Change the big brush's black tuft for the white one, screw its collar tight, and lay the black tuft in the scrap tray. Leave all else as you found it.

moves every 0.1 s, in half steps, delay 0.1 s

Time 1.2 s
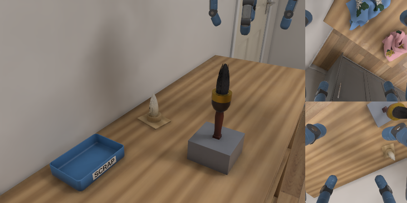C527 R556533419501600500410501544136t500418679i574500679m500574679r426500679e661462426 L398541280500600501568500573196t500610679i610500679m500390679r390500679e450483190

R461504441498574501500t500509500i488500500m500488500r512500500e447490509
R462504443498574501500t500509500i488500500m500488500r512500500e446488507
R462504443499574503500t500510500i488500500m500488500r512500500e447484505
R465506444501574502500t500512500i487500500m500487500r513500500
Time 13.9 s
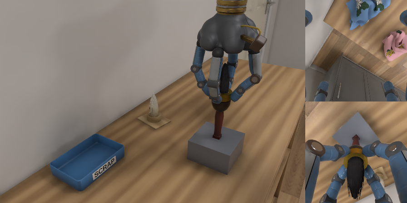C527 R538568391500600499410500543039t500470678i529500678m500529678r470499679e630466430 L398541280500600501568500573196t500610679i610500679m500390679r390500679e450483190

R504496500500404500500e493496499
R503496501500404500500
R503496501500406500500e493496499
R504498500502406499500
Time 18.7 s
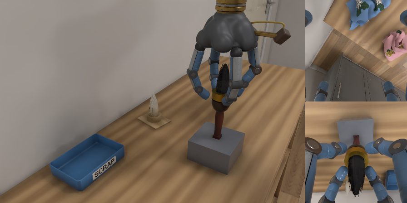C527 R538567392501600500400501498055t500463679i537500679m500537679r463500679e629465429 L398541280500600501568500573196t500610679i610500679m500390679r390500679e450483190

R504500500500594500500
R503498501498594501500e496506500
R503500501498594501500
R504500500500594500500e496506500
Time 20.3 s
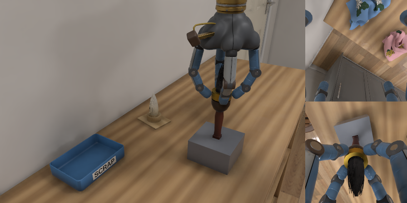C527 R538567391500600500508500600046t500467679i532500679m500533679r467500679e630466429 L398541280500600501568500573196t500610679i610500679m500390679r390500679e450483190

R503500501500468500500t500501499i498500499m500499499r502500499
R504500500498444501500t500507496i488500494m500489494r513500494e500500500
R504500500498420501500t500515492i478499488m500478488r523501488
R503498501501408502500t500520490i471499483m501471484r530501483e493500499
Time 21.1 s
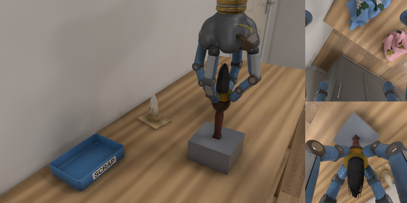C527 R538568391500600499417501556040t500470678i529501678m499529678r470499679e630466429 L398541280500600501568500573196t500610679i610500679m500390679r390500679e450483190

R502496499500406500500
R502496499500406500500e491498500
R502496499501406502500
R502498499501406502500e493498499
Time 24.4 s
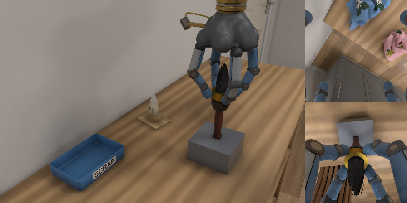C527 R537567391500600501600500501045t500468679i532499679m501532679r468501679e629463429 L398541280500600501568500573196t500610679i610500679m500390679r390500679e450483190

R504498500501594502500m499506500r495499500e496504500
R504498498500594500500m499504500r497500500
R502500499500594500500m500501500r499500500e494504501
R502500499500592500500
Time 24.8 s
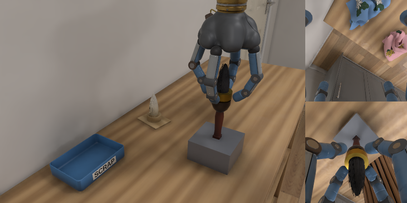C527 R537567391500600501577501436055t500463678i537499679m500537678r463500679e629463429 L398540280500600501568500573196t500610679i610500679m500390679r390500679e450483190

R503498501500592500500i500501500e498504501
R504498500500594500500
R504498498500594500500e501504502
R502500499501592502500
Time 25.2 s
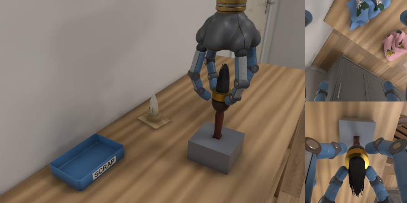C527 R537567391501600501516501401055t500463679i537500679m500537678r463500679e629464429 L398541280500600501568500573196t500610679i610500679m500390679r390500679e450483190

R503500501501592502500e496502500
R502498499500594500500
R502498499498594501500e496504500
R502500499498592501500
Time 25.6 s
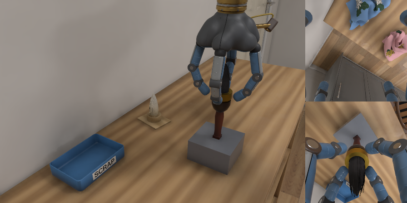C527 R537567391501600501448501415055t500463679i537500679m500537678r463500679e629464429 L398540280500600501568500573196t500610679i610500679m500390679r390500679e450483190

R503498501500592500500e498504501
R503498501500594500500
R504500500500594500500e498504501
R504500500500592500500
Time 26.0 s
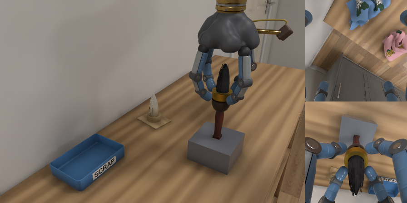C527 R537567391501600500405500469055t500463679i537500679m500537678r463500679e629465429 L398541280500600501568500573196t500610679i610500679m500390679r390500679e450483190

R504498500500592500500e498504501
R503498501500594500500
R503500501500594500500e494506501
R504500498500592500500
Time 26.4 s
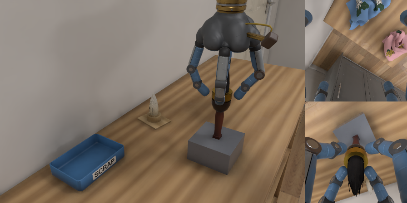C527 R538567391500600499408501539055t500463679i537500679m500537678r463500679e630466429 L398541280500600501568500573196t500610679i610500679m500390679r390500679e450483190

R504500498501592502500e496504500
R504500498501594502500
R503498501500594500500e498506501
R503498501498592501500
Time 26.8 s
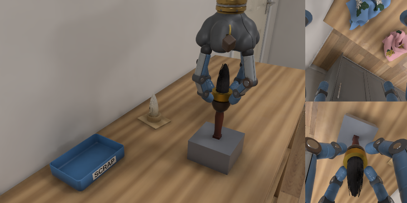C527 R538567391500600500456500590055t500463679i537500679m500537678r463500679e630466430 L398541280500600501568500573196t500610679i610500679m500390679r390500679e450483190

R502498499500574500500e501504502
R504500498500538500500
hold
hold
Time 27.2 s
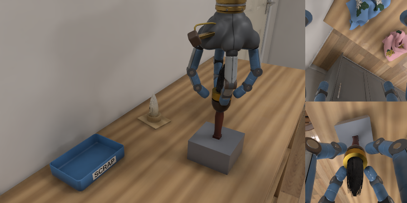C527 R537567391500600500506500600055t500463679i537500679m500537678r463500679e630467430 L398541280500600501568500573196t500610679i610500679m500390679r390500679e450483190

R505498502t500501500i497500499m500499500r502500500
R506500504501496502500t500504500i495500499m500496500r504500500
R504500503501494502500i495500500r504500500
R503498501500492500500t500504500i496500500m500496500r505500500
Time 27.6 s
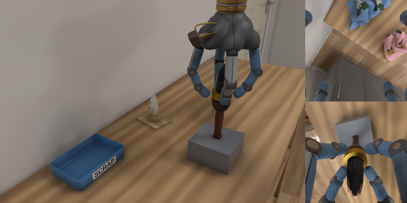C527 R538567391499600500505500600052t500464679i535500678m500536678r464500679e630467430 L398541280500600501568500573196t500610679i610500679m500390679r390500679e450483190

R503498501500484500500t500504500i496500500m500496500r505500500
R503498501500470500500t500499500i495500500m500496500r505500500
R504500500500442500500i500499500m500496501r499500500e496494500
R504500500500418500500m500496501
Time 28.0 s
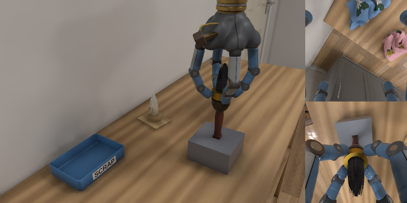C527 R538567391499600500492500600045t500467679i531501679m500531679r468500679e630467430 L398541280500600501568500573196t500610679i610500679m500390679r390500679e450483190

R504498498500408500500m500495500r499500499
R502498499500406500500t500501500i497500499m500497499r503500499e496498500
R503498501500406500500t500510496i485500494m500487493r514500494
R504498500500406500500t500517492i476500488m500477487r524500488e493496499
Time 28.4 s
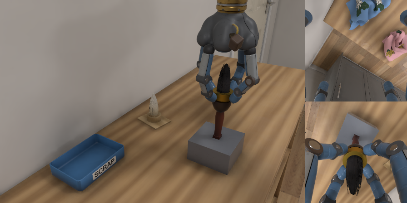C527 R538567391500600499432500573044t500465679i532500679m500528680r468500679e630466429 L398541280500600501568500573196t500610679i610500679m500390679r390500679e450483190

R504498500500406500500t500520490i471499484m500472484r528500485
R504498500500406500500m501473484
R504496500500406500500e493498499
R503496501500406500500m501474485
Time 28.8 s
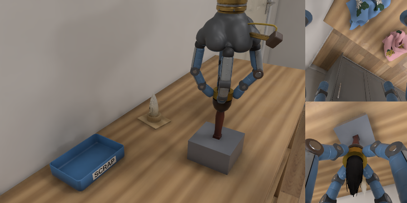C527 R538567392500600499401500511039t500467678i529501678m500526678r471500678e630466429 L398541280500600501568500573196t500610679i610500679m500390679r390500679e450483190

R503498501500406500500e496496500
R504498503502408499500
R504496503502406499500e491500500
R504498503500406500500e496496500
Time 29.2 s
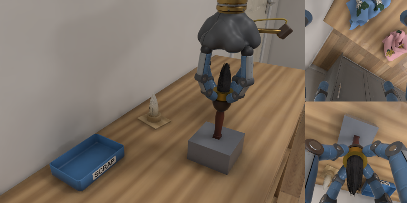C527 R538567391501600500418500443039t500467678i530501678m500526678r471500678e630465429 L398541280500600501568500573196t500610679i610500679m500390679r390500679e450483190

R504498503500406500500
R504496503500406500500e496496500
R502498504500406500500
R502498504503406501500e491500500
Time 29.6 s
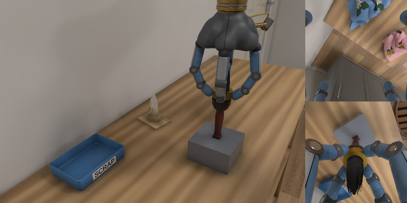C527 R537567391501600500475500403039t500468678i530501678m500526678r471500678e630464429 L398541280500600501568500573196t500610679i610500679m500390679r390500679e450483190

R504498503503406501500
R504498503500406500500e493498499
R504498503500408500500
R501498502503406501500e493496499
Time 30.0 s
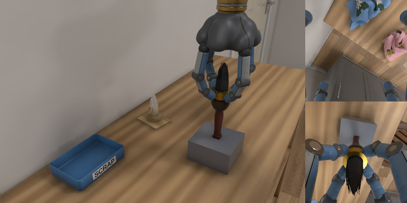C527 R537567391501600500545500411039t500467678i529501678m500526678r471500678e630464429 L398541280500600501568500573196t500610679i610500679m500390679r390500679e450483190

R501498502503406501500
R501498502500406500500e491500500
R501496502500408500500
R500492500501424502500
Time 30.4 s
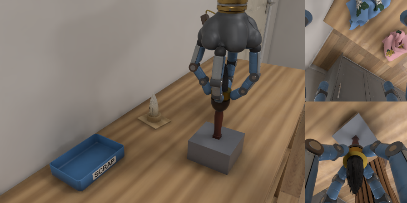C527 R538567391500600500592500462039t500467678i530501678m500526678r471500678e630463429 L398540280500600501568500573196t500610679i610500679m500390679r390500679e450483190

R500488500501446502500e495494498
R500482500500460500500
R500476500500468500500
R502476499501474502500
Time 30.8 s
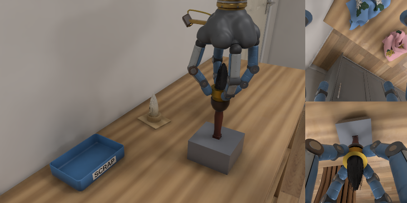C527 R537565391500600500600500507039t500467678i530500678m500526678r471500678e630462429 L398541280500600501568500573196t500610679i610500679m500390679r390500679e450483190

R504480500501480502500
R504486500500490500500
hold
hold
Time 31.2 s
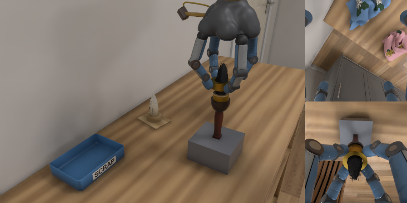C527 R537561391499600501598501522039t500467678i530500678m500526678r471500678e631460429 L398541280500600501568500573196t500610679i610500679m500390679r390500679e450483190

R503472501500508500500e498480496
R504442503500518500500i472498484m500475486
R504414500500526500500
R501402502500532500500e508446488
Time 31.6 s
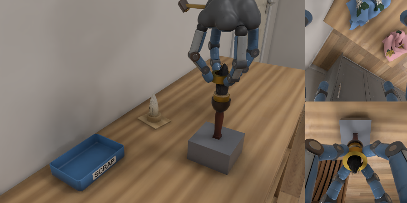C527 R537555392499600501599500515039t500467678i530500678m500526678r471500678e632456428 L398541280500600501568500573196t500610679i610500679m500390679r390500679e450483190

R487424519500536500500e495454489
R471462538500536500500e478484495
R454510557497536499500e461514503
R442546569499536498500e446536507
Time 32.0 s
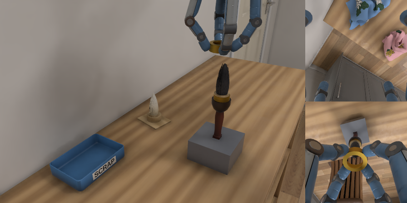C527 R534540395499600501599501490039t500467678i530500678m500526678r471500678e632447426 L399540280500600501568500573196t500610679i610500679m500390679r390500679e450483190

R442562574500536500500e444548508
R443560571501536502500e445548506
R444556568504536503500e444546502
R442556569504536503500e440548499
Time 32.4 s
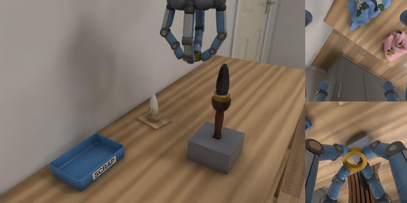C527 R520551411501600499593499463039t500467678i530500678m500526678r471500678e621455427 L398541280500600501568500573196t500610679i610500679m500390679r390500679e450483190

R441558572503536501500e434550495
R441558572503536501500e430556493
R445552567504534503500e436550490
R454546561504530503500e441544488
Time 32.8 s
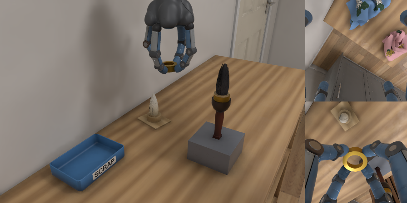C527 R506564426501600499579499439039t500467678i530500678m500526678r471500678e608466426 L398541280499600501568500573196t500610679i610500679m500390679r390500679e450483189

R465536547504522503500
R475524532504514503500
R490512516503508501500
hold
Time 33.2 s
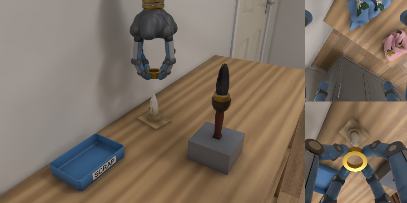C527 R497572436501600500567499426039t500467678i530500678m500526678r471501678e598473424 L398541280500600501568500573196t500610679i610500679m500390679r390500679e450483189

hold
Rt500519490i471499484m499476487r527498485
R503502501501500502500
R502518499
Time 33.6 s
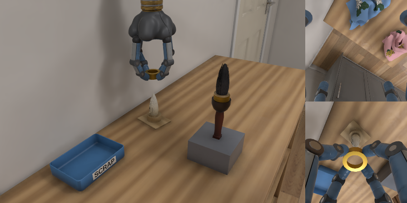C527 R497573437501600501566500425039t500467678i529500678m500526678r471500678e598474423 L398541280500600501568500573196t500610679i610500679m500390679r390500679e450483189

R503538496
R503560496500502500500e481538493
R503574496e476544491
R505582496501502502500e483554492
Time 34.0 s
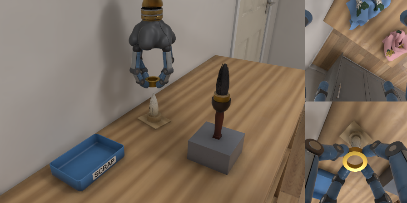C527 R497581437501600501566500425039t500467678i529500678m500526678r471500678e596479423 L398541280500600501568500573196t500610679i610500679m500390679r390500679e450483189

R507582497e485554492
R505570497501502502500e484548490
R504554498e480542490
R504540500e487530491
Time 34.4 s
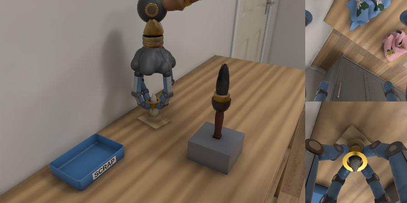C527 R497598436500600500565500424039t500467678i529500678m500526678r471500678e594488422 L398540280500600501568500573196t500610679i610500679m500390679r390500679e450483189

R504524498501502502500
R503508501
hold
hold
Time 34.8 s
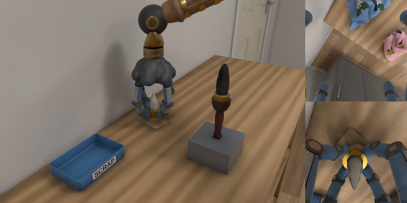C527 R497605436500600501564501423039t500467678i529500678m500526678r471500678e593492421 L398541280500600501568500573196t500610679i610500679m500390679r390500679e450483189

hold
R502498499500498500500t500510496i485499493m500488495r514499494
R502500499500494500500t500499500i499500500m500499500r501500500
R504498498500494500500i501500500m500501500r499500500
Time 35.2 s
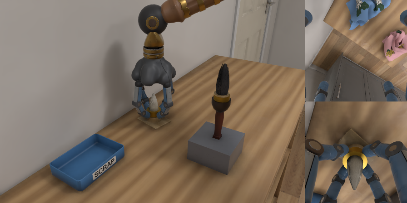C527 R497605436500600501565501424040t500467678i530500678m500527679r470500678e593492421 L398541280500600501568500573196t500610679i610500679m500390679r390500679e450483189

R504498500500494500500t500499500i501500500m500501500r499500500
R504496500500494500500t500499499i501500499m500502499r499500499
R502490499500496500500t500498499i502500499m500502499r498500499
R502470499t500494500i508500500m500510500r493500500
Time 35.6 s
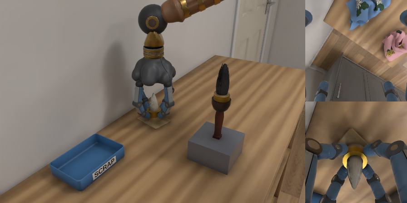C527 R497605436500600501568500427045t500464678i532501678m500529678r468500678e593492421 L398541280500600501568500573196t500610679i610500679m500390679r390500679e450483189

R503444501m500510501r493500501
R503418501t500498501e503456505
R504400498e507442506
R507392492500502500500e510440507
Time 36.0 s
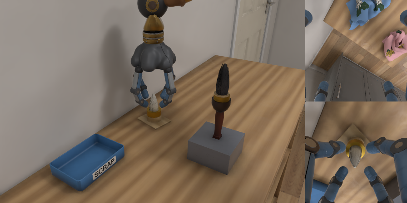C527 R497591436500600501568501427059t500460679i539501679m500538679r462500679e595486422 L398541280500600501568500573196t500610679i610500679m500390679r390500679e450483189

R515396484m500501500r499500500e516444506
R525398473e525440506
R534402460497502499500e531438505
R544414448e540444506
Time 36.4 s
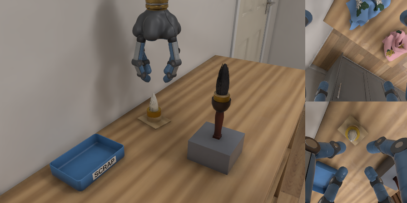C527 R500568432499600502567502426060t500460679i540501679m500539679r461500679e601471425 L398541280500600501568500573196t500610679i610500679m500390679r390500679e450483189

R555428437e542452505
R563438431497502499500e546454503
R566444428e547454500
R567450427497502499500e546458499
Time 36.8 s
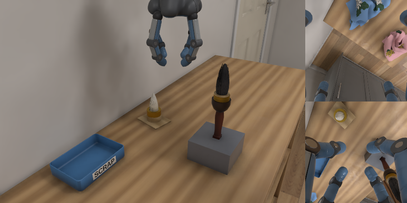C527 R512553418499600502566502425060t500460679i540501679m500540679r461500679e613457426 L398541280500600501568500573196t500610679i610500679m500390679r390500679e450483189

R567450425e542460496
R568452424496502497500e541462494
R570458423e540464492
R566470429e539484497
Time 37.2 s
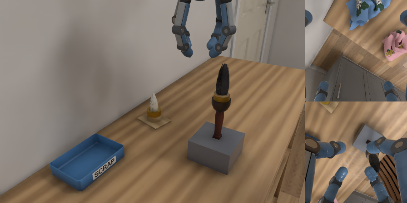C527 R527543402499600502565502424060t500460679i540501679m500540679r461500679e625446425 L398541280500600501568500573196t500610679i610500679m500390679r390500679e450483190

R559484437497502499500e535522508
R541508459e518538511
R519526480
R507520492
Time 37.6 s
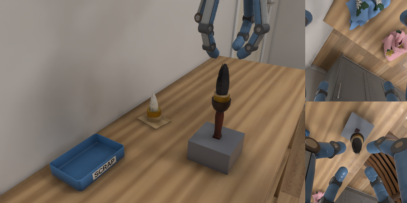C527 R537542391499600501565501424060t500460679i540501679m500540679r461500679e634446426 L399541280500600501568500573196t500610679i610500679m500390679r390500679e450483190

hold
hold
hold
hold
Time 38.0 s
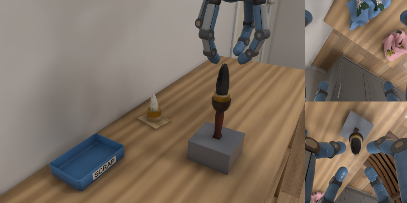C527 R537543390500600501565500424060t500460679i540501679m500540679r461500679e634448426 L398541280500600501568500573196t500610679i610500679m500390679r390500679e450483190

R503500501
hold
R503502501
hold
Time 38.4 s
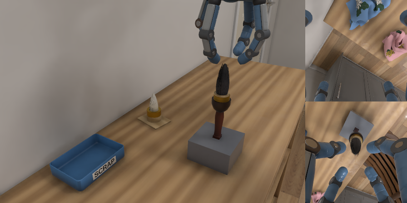C527 R537543391500600500565500424060t500460679i540501679m500540679r461500679e633448426 L398541280500600501568500573196t500610679i610500679m500390679r390500679e450483190

hold
hold
R503518501t500505500i495499500m500494500r504500500
R501540502
R503558501t500505500i495500500m500494500r504500500e484532508
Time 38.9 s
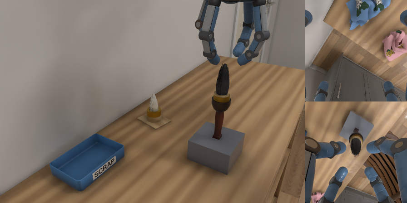C527 R537545391500600501565500424058t500462679i539500679m500539679r461500679e633450427 L398541280500600501568500573196t500610679i610500679m500390679r390500679e450483190

R503564501t500505500i495500500m500495499r505500500
R504554500i495500500
R504538500t500501500i499500500r501500500
R504520500t500505498i493500497m500491497r507500497
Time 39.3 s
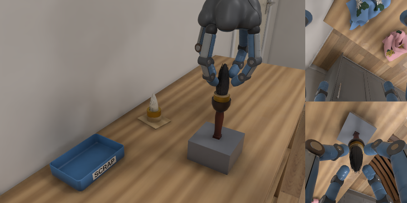C527 R537558391500600500565500424044t500468679i532500679m500532679r467500679e631457428 L398541280500600501568500573196t500610679i610500679m500390679r390500679e450483190

Rt500501500i499500500m500499500r502500500
Rt500503499i496500499m500497499r504500499
Rt500498501i502500501m500504501r499500501
Rm500503501r499500501
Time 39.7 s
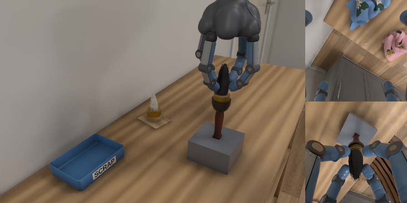C527 R537561391500600500565500424037t500471678i529500678m500528677r471500678e631459429 L398541280500600501568500573196t500610679i610500679m500390679r390500679e450483190

Ri502500501
R504498498
R504496498
hold
hold
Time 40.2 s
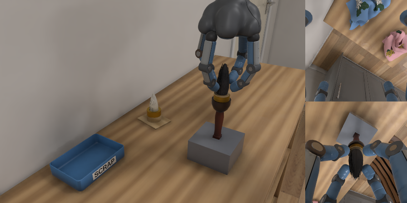C527 R537560391500600501565500424042t500469679i531500679m500530678r469500679e631459428 L398541280500600501568500573196t500610679i610500679m500390679r390500679e450483190

hold
Rt500505500i495500500m500496500r505500500
R503500501
Rt500505500i495500500m500496500r505500500
Rt500505500i495500500m500496500r505500500
Rt500505500i495500500m500496500r505500500
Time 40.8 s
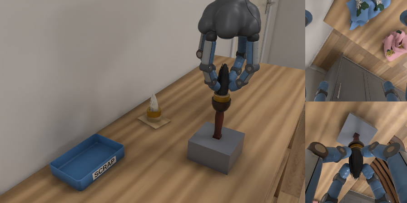C527 R537560391500600500565500424033t500474679i526500679m500527679r474500679e631459428 L398541280500600501568500573196t500610679i610500679m500390679r390500679e450483190

Rt500505500i495500500m500496500r505500500
Rt500505500i494500500m500495500r506500500
Rt500501500i498500499m500499500r502500499
Rt500504497i492500495m500493496r508500495
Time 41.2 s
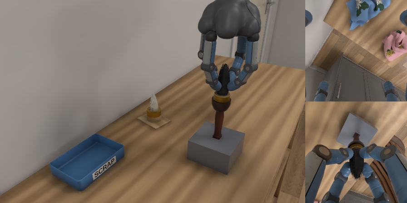C527 R537560391500600500565500424025t500479680i522500680m500524679r478500680e631459428 L398541280500600501568500573196t500610679i610500679m500390679r390500679e450483190

Rt500508495i487500492m500488493r513500492
Rt500510494i484500491m500485492r516500491
Ri485500492m500486493r515500492
hold
